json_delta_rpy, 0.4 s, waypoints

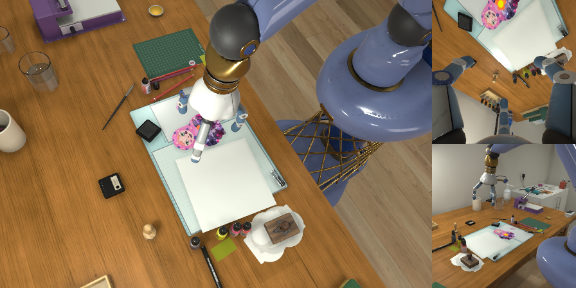R 603 17 248, 12 2 -99, -28 96 -1, 115, tips 0 -66 147, 56 33 147, -56 33 147. Camera 787 286 831, -29 -35 -89, -88 46 10

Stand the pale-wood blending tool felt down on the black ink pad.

{"arm": {"position": {"x": 71.7, "y": 43.9, "z": -55.1}, "rotation": {"roll": -2.0, "pitch": -6.8, "yaw": 12.1}, "grip": 0.62, "thumb": {"thumb_x": 0.0, "thumb_y": 10.2, "thumb_z": 0.0}, "index": {"index_x": -14.8, "index_y": -8.3, "index_z": 0.0}, "middle": {"middle_x": 14.8, "middle_y": -8.3, "middle_z": 0.0}}}
